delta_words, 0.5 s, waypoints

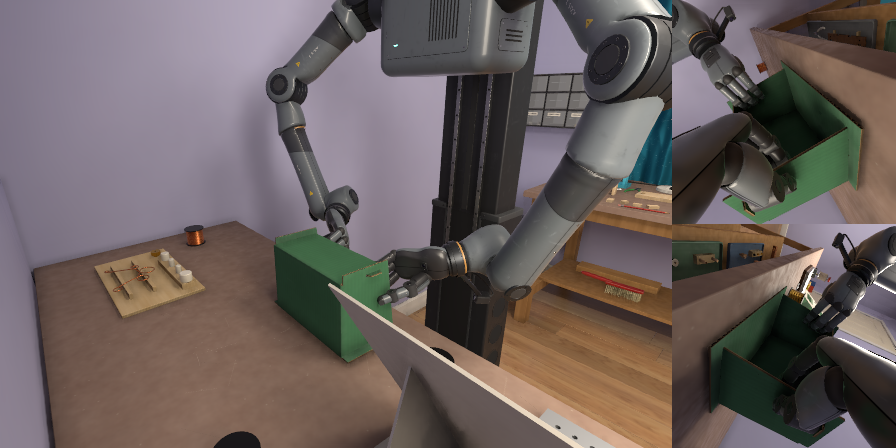R -63 353 773, -74 29 -60, 63 0 -78, 0, tips 18 42 122, 24 56 123, 6 56 124, -13 56 121. L 72 354 600, -75 30 -59, 62 -1 -79, 0, tips 17 -39 122, 24 -52 124, 6 -53 124, -13 -52 120. Base. Camera 445, -1 34 94, 100 2 0

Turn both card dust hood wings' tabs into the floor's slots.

R right 14 down 6 near 2 cw 1 tipright 1t506529484i499483493m500491496r500496499 L right 15 down 5 near 6 tipaway 0t507468483i499514493m500509496r501510494 B500500500
